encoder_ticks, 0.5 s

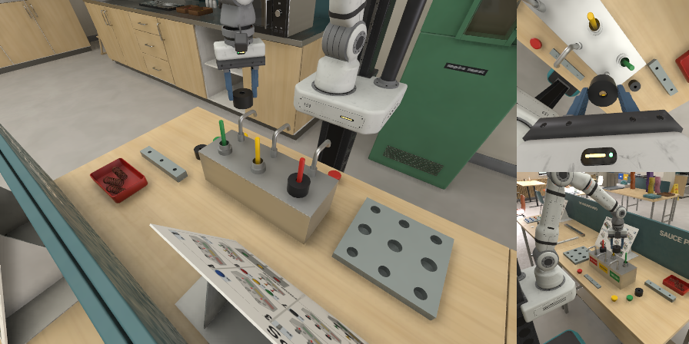R joints 10 13 117 0 51 -61, 485 -75 282, -1 0 -100, 78 -62 0, 52. Torso joints 580. Base. Camera 903 322 556, -55 -46 -70, -63 78 -2
2160,2191,3380,2045,2624,1352,52,580,0,0,2048

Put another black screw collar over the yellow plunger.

2025,2265,3272,2048,2657,1327,42,580,0,0,2048
